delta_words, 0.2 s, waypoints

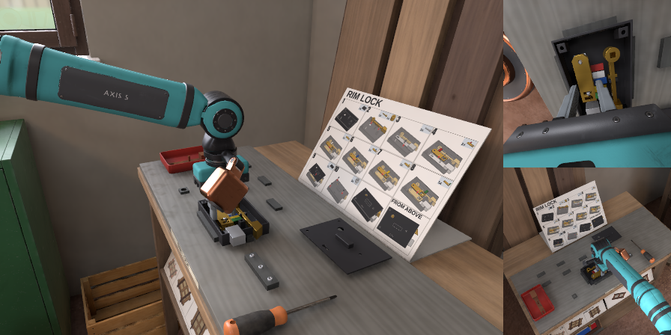R -64 422 703, 0 100 0, 90 0 44, 33. Camera 478, 0 41 91, 100 0 0

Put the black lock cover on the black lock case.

R right 5 up 10 tipaway 0
